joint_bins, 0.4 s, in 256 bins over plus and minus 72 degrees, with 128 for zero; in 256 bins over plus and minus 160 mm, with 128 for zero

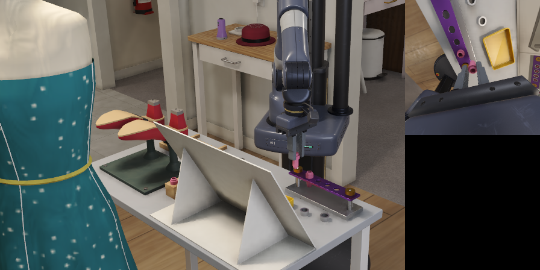R joints -16 34 82 0 64 136, 511 128 931, 0 0 -100, 86 -50 0, 21. Torso joints 455. Camera 2017 480 1663, -85 -35 -40, -36 93 -6

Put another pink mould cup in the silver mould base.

117 135 120 128 129 139 37 128
